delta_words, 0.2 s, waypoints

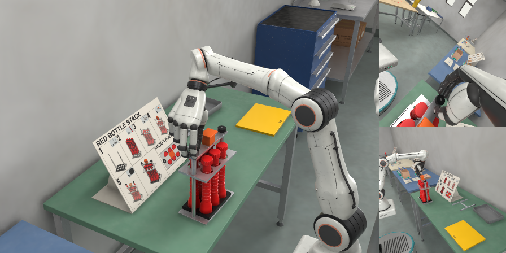R 13 757 1184, 0 100 0, -37 0 -93, 33, tips 21 38 176, 34 93 178, 9 93 178, -14 57 94, -30 55 84. Base. Camera 1052, 0 49 87, 100 0 0

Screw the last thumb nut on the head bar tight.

R right 1 away 1 cw 9 close 24t502513498i499490499m500490498r500500498l501500500 B500501500
